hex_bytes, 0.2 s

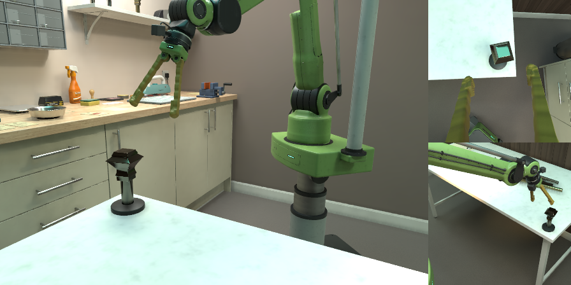R -145 95 736, -31 90 -31, -92 -20 34, 96. Camera 332, 0 24 97, 100 -1 0

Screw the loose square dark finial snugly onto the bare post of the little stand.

done
